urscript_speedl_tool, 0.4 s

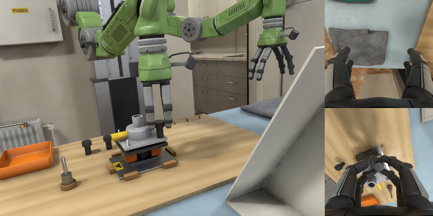R -21 162 517, 0 100 0, 5 0 -100, 6, tips 19 -11 147, 18 12 147, -18 12 147, -18 -14 146. L 366 127 837, 0 100 0, -91 0 -41, 126, tips 18 74 147, 18 -74 147, -18 -74 147, -18 74 147. Base. Camera 280, -2 25 97, 100 9 0

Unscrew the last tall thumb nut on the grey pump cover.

speedl(in_tool([0.000, 0.003, 0.001, 0.00, -0.01, -0.24]), a=5) # right
rq_move(255) # right
set_thumb([0.000, 0.011, -0.002]) # right
set_index([0.000, -0.013, -0.002]) # right
set_middle([0.000, 0.000, -0.002]) # right
set_ring([0.000, 0.016, -0.003]) # right
speedl(in_tool([0.002, -0.001, 0.001, 0.00, 0.00, 0.00]), a=5) # left
rq_move(0) # left
set_thumb([0.000, 0.000, 0.000]) # left
set_index([0.000, 0.000, 0.000]) # left
set_middle([0.000, 0.000, 0.000]) # left
set_ring([0.000, 0.000, 0.000]) # left
set_base([0.000, 0.000, 0.000])
